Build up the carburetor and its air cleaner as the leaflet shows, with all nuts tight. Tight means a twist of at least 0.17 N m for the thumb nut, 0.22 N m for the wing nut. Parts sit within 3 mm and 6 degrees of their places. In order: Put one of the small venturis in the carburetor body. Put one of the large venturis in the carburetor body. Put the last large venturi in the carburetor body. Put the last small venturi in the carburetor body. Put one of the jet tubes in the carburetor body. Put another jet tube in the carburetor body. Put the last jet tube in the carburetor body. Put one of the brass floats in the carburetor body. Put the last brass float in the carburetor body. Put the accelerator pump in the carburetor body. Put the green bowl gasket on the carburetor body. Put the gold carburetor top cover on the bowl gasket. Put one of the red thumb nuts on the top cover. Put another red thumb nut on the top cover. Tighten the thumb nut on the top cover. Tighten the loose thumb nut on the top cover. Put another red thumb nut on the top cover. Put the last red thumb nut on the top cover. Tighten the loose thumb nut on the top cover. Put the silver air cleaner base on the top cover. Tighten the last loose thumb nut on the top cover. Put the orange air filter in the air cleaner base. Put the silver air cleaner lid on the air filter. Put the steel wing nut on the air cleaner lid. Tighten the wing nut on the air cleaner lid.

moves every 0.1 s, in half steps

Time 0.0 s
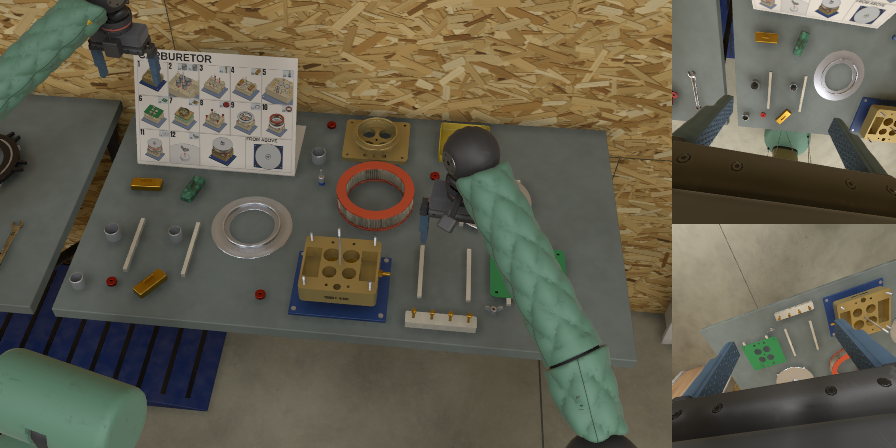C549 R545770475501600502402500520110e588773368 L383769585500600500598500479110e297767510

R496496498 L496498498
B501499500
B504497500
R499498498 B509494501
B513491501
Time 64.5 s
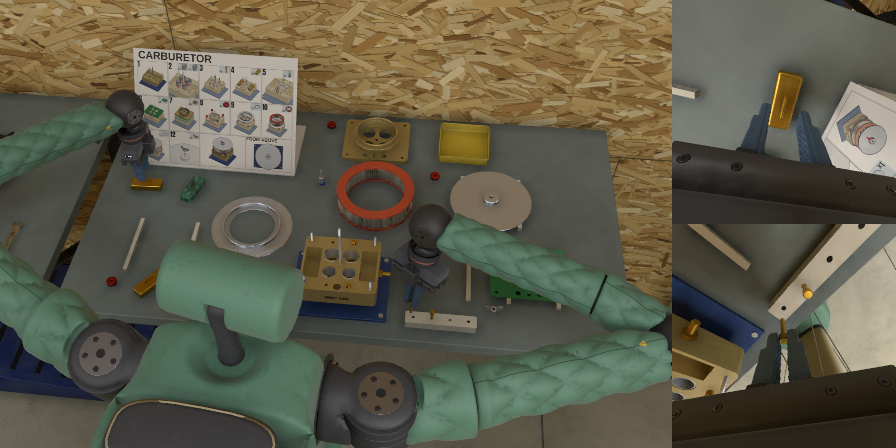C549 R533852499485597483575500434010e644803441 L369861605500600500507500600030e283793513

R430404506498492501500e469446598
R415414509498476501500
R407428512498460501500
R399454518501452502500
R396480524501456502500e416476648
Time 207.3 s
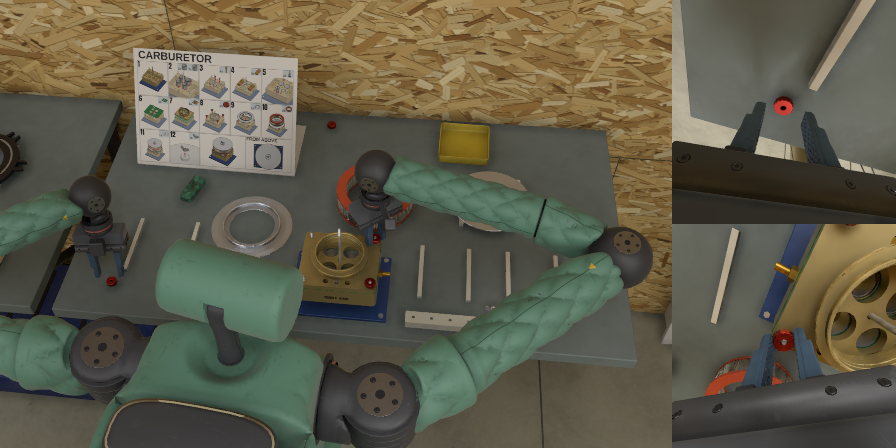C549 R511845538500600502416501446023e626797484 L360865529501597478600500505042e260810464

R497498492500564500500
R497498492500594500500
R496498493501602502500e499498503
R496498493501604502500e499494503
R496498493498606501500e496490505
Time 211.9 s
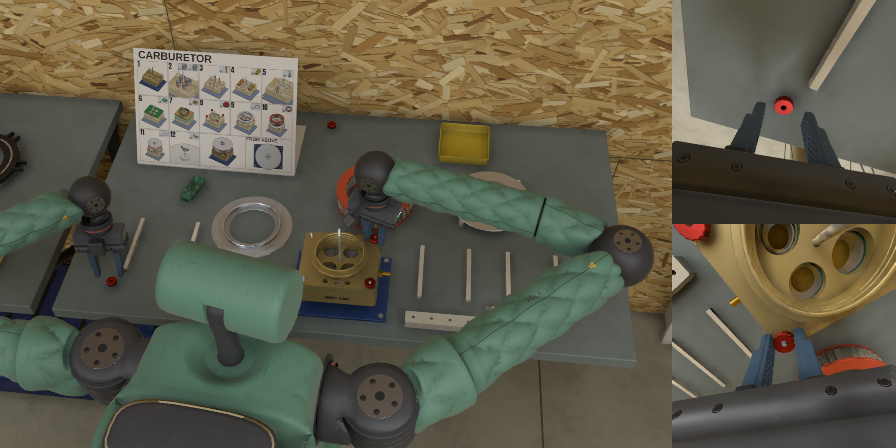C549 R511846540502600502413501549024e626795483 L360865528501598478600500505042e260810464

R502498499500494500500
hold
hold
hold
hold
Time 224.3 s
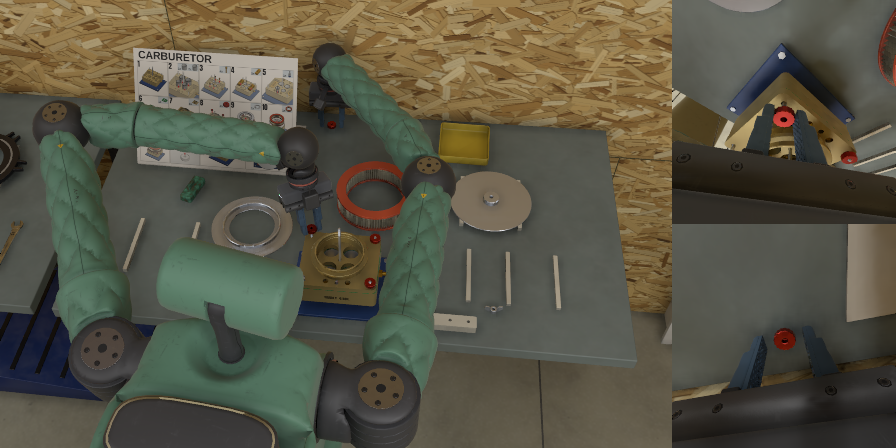C549 R484869660500600502400500507043e541809544 L477844542509598480591500541023e347781560

L502508496
L502510496
L502514499
L502508499
L501504497
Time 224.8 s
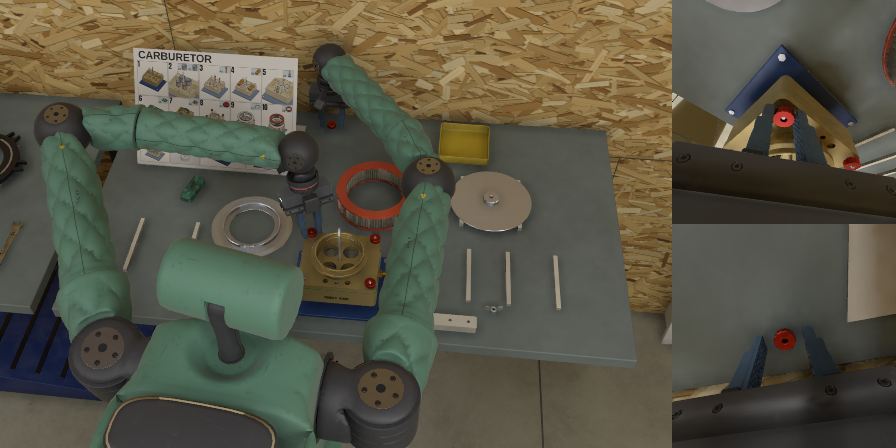C549 R484869660500600502400500507043e541809544 L477846542509597480591500541023e348783561

hold
hold
R502496496500500500460
R502496496500500500460 L500500500500500500500
R501496497500500500460
R501498497500500500475
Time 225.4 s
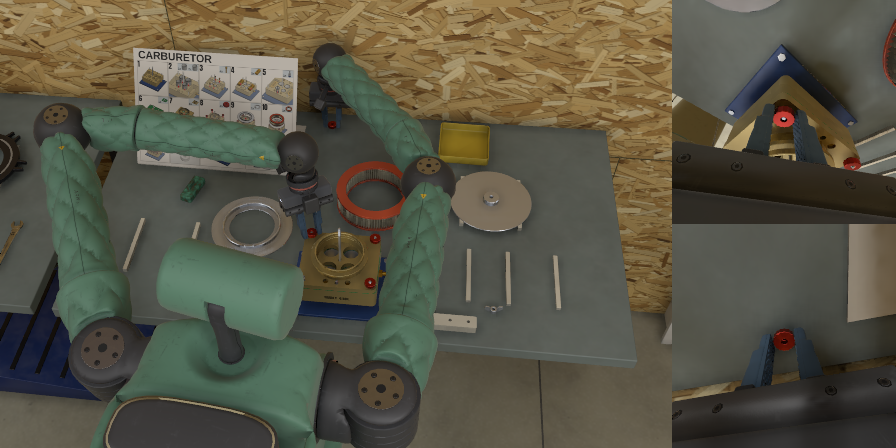C549 R484869660500600502400500507024e540809544 L477846542510597480591500541023e347783561

R501498497
hold
hold
hold
hold
hold
L501498497500500500500
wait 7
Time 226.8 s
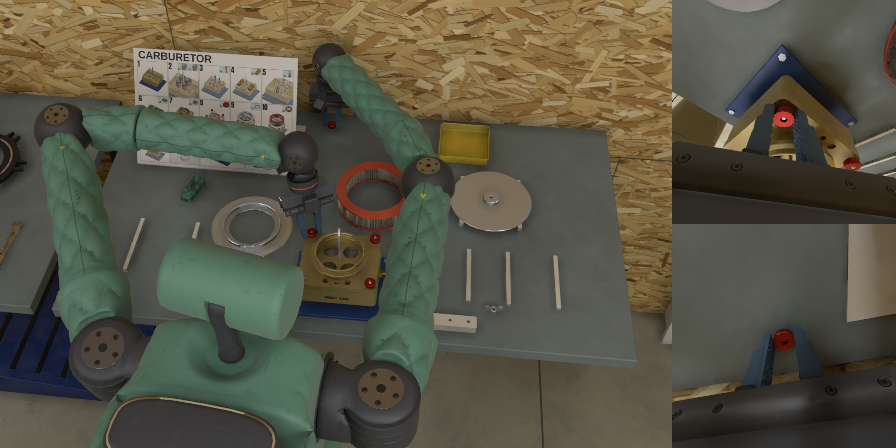C549 R484869660500600502400500507024e540809544 L477846542509597479591500541023e347783561

L501498497500500500515
L501498497500500500509
hold
hold
hold
hold
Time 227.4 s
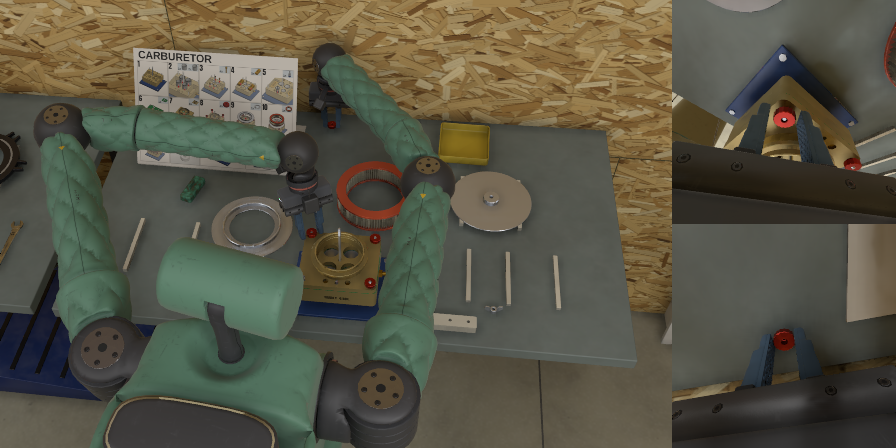C549 R484869660500600502400500507024e540809544 L477846541509597479591500541032e347783561

L503496498504500502500
L503498498513500505500
L503500498524500510500
L503500498531500513500
L504498499528490513500
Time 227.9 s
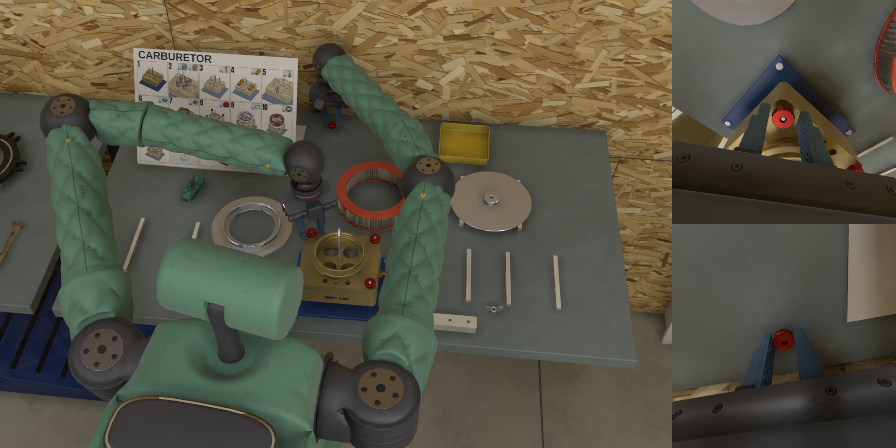C549 R484869660500600502400500507024e541809544 L477847542502600496591500542032e352777561

L502498499516454509500e522472500
L499496498505416504500
L499496498501396502500e505482497
L501496497500394500500
L503496498500392500500e507480496
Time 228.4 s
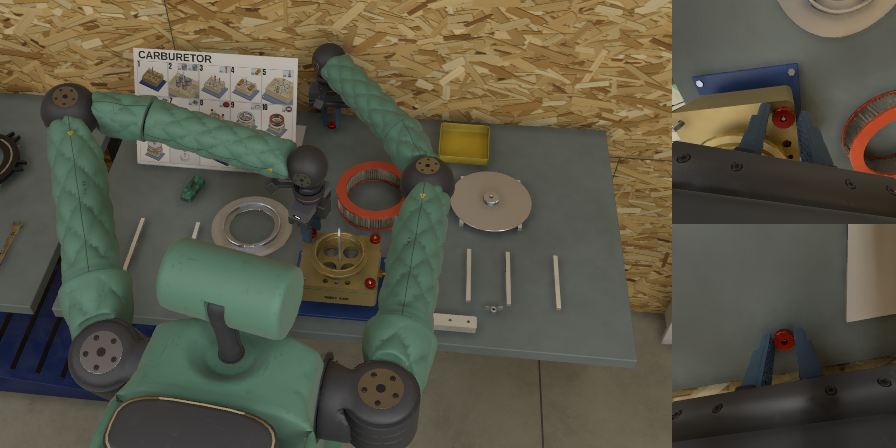C549 R484869660500600502400500507024e540809544 L478847542500600500535500594032e355769560

L502498496500392500500
L502498496500392500500
L502498496500392500500e507482496
L503496498500394500500
L503496498500394500500e510476493
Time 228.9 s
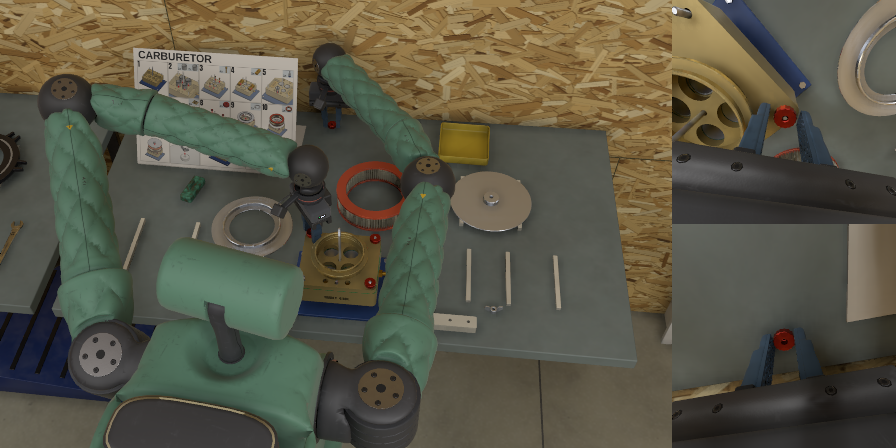C549 R484869660500600502400500507024e540809544 L478847543500600500443500582032e357762557

L503498498500394500500
L502498499501392502500
L501496497501394502500e510476493
L501496497500392500500
L502496496500392500500e510472491
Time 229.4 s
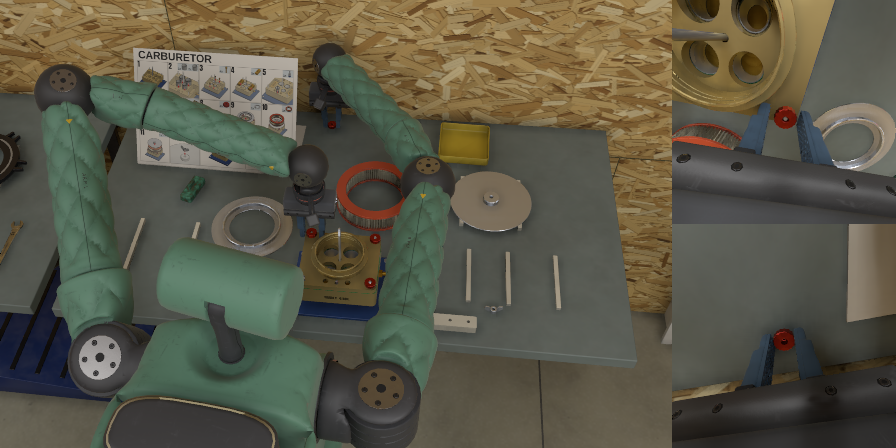C549 R484869660500600502400500507024e540809544 L478847543500600499401500510032e358753554

L503498498500394500500
L503496498500396500500
L501496497500394500500e514470488
L501498497501392502500
L502498499501402502500
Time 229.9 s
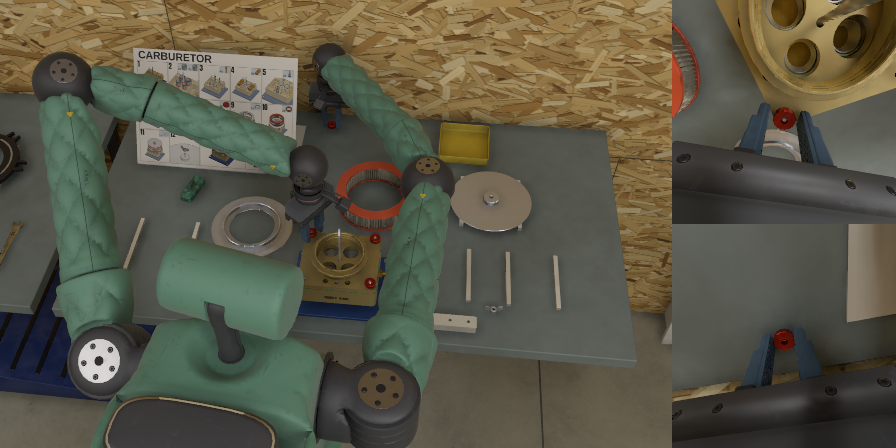C549 R484869660500600502400500507024e540809544 L477847543500600499435500424032e362743550

L502498499500440500500
L502496499500480500500
hold
L501498497500500500500
L501498497500500500468
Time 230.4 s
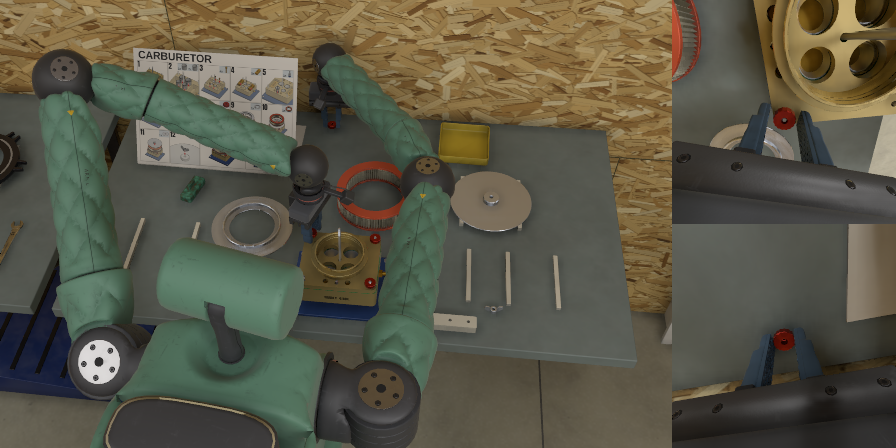C549 R484869660500600502400500507024e540809544 L477847543500600499457500410032e363740549

hold
hold
hold
hold
hold
L502498499500510500500
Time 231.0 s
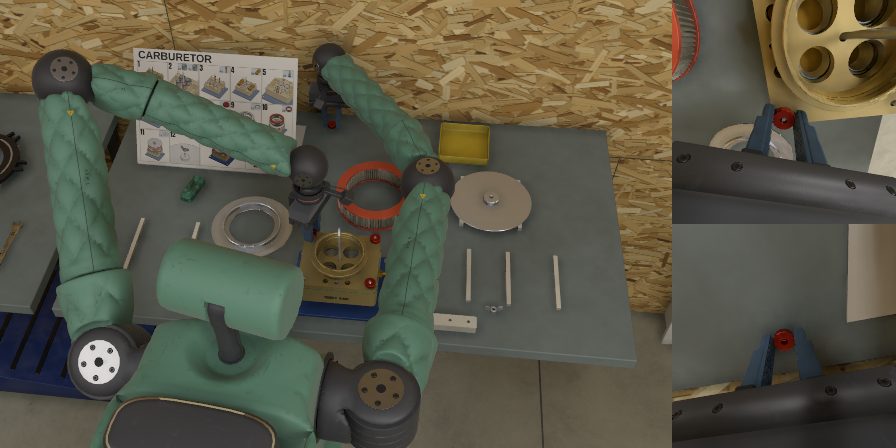C549 R484869660500600502400500507024e540809544 L477847543500600499457499410023e363740549

L502498499500552500500e496528515
L502498499500592500500
L502498499500614500500
L503498498500618500500e487556528
L503498498502616499500
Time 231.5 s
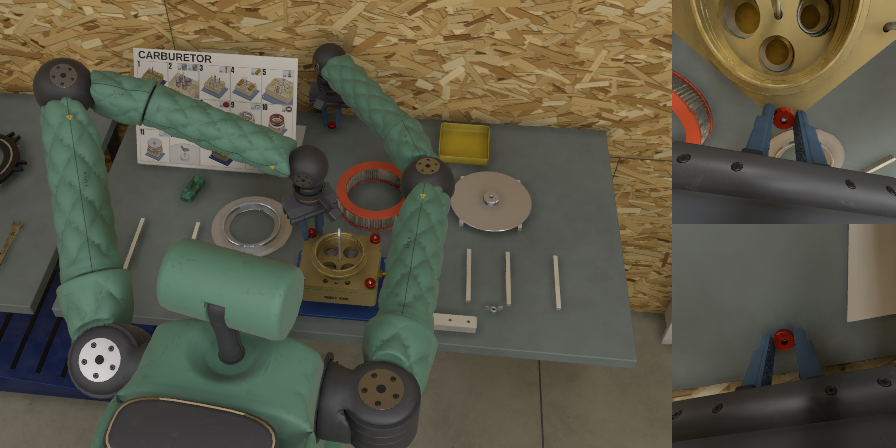C549 R484869660500600502400500507024e540809544 L477847543499600499407499463023e360748552

L503498498502618499500e490550521
L503498498500616500500
L505498497499616498500e492550520
L505498497499616498500
L505498497499620498500e495546518
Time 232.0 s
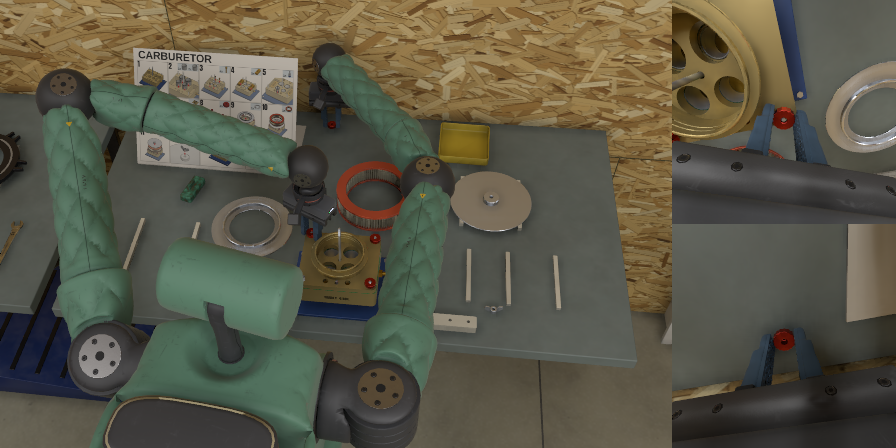C549 R484869660500600502400500507024e540809544 L478847543499600500415499553023e358758556

L505496497499618498500
L505496497501618497500
L506496498499618498500e493546514
L506496498499618498500
L508496497499618498500e496542512
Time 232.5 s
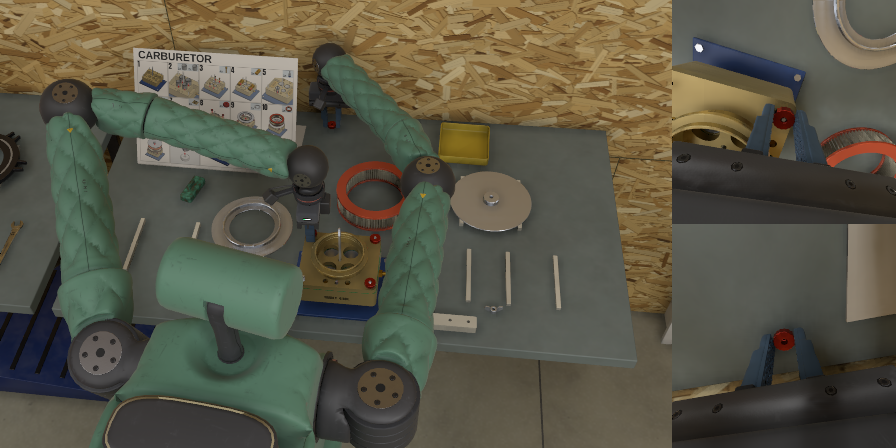C549 R484869660500600502400500507024e541809544 L478847542499600500515500599023e356767559

L507496496499618498500e498540511
L507496496499618498500e495538511
L507496496499616498500e495538511
L507494496499616498500e499540510
L507494496499620498500e497540509
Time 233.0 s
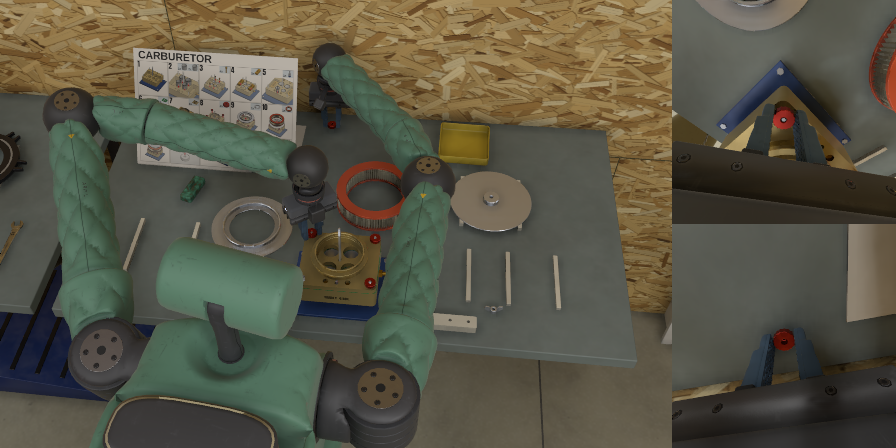C549 R484869660500600502400500507024e541809544 L477847542500600501593500537023e355774561

L505494497499620498500e496538508
L505494497499618498500
L505494497500616500500e498534508
L504494495500616500500
L504494495499616498500e499530506
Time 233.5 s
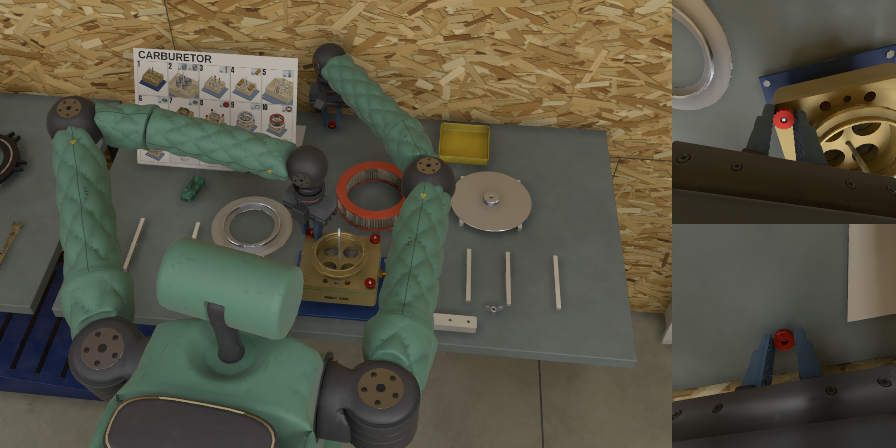C549 R484869660500600502400500507024e541809544 L476847542500600500578500438023e355781563

L504494495499618498500
L504494495500616500500
L505494497500608500514e497530507
L505494497500566500509
hold
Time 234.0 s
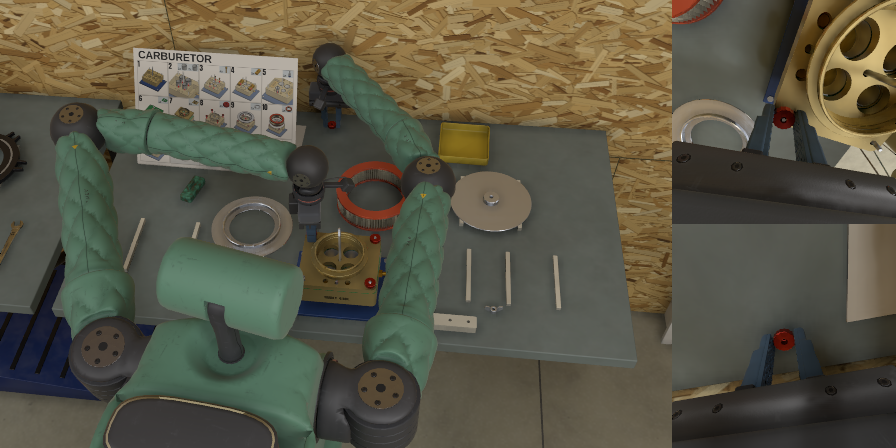C549 R484869660500600502400500507024e541809544 L476847543500600500499500400027e355785563

hold
L501498497499490498500
L501498497499450498500
L501498497500408500500e499492498
L501498497501388502500
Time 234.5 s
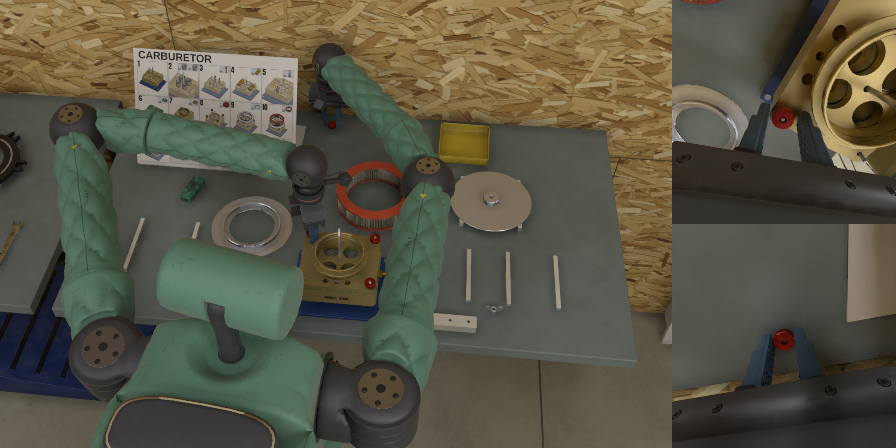C549 R484869660500600502400500507024e540809544 L477847543501600499530499405032e354784563

L501496497500384500500e502484496
L501496497500382500500
L502496499500386500500e501486497
L502498499500384500500
L502498499500382500500e505484497
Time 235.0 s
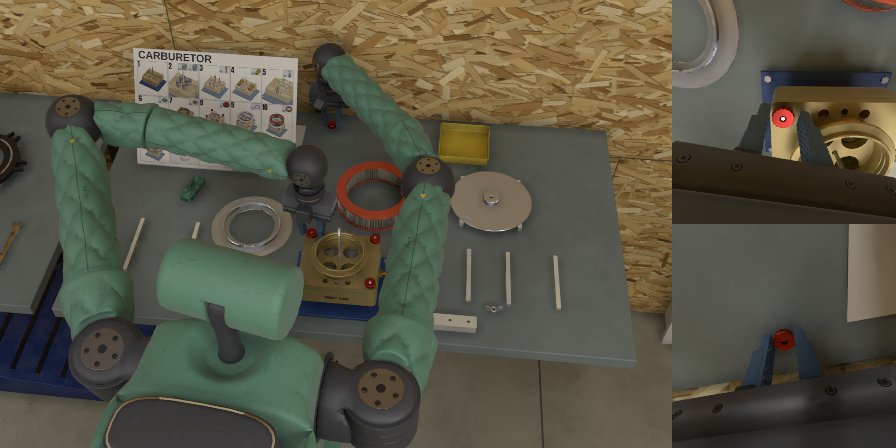C549 R484869660500600502400500507024e540809544 L477847542501600500598500479032e354778562

L502498496500382500500
L502496496500384500500e505482497
L502498496500384500500
L502498499500384500500e504480495
L501498497500384500500
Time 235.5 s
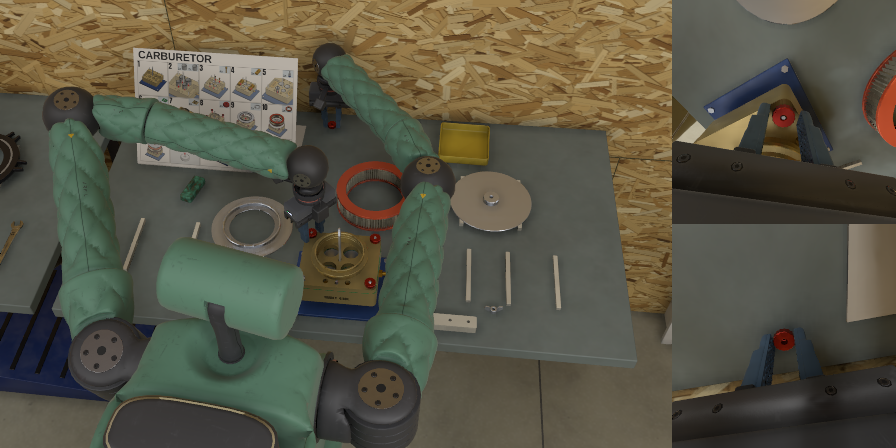C549 R484869660500600502400500507024e540809544 L478847542500600500566500575032e355771560

L502496496500386500500
L501496497500384500500e504480495
L500496500500384500500
L502496499500384500500
L503496498500384500500e508478494
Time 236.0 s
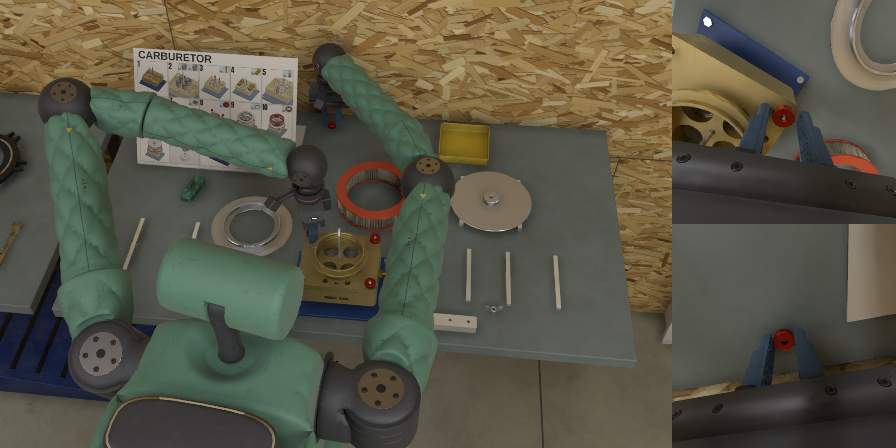C549 R484869660500600502400500507024e540809544 L478847543500600500469500595032e356764558

L503496498501386502500
L502496496501386502500e513474494
L501498497500382500500
L501498497500384500500e509474492
L501498497500384500500
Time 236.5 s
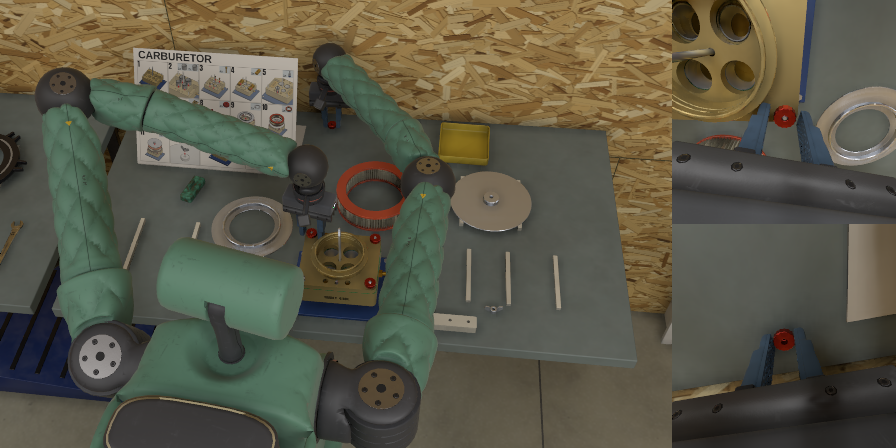C549 R484869660500600502400500507024e540809544 L478847543500600499402500520032e358755555

L502496496500386500500e512470489
L501498497500386500500
L502498499500384500500e517468489
L503496498500386500500
L502496496500396500500
